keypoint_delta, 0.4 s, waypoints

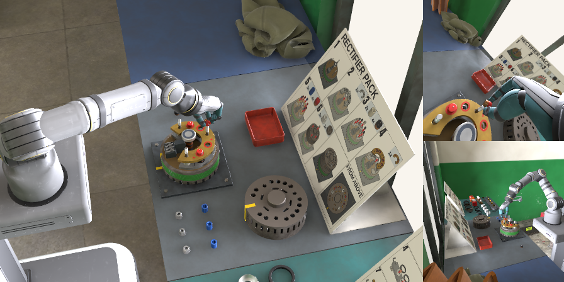R -32 1132 1021, -4 100 9, 92 0 39, 4, tips 13 28 105, 14 51 106, 6 36 56. Base. Camera 1279, -2 76 65, 100 2 0

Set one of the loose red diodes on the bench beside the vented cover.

R531485458553492425541492428t501506498i501493498m500500500
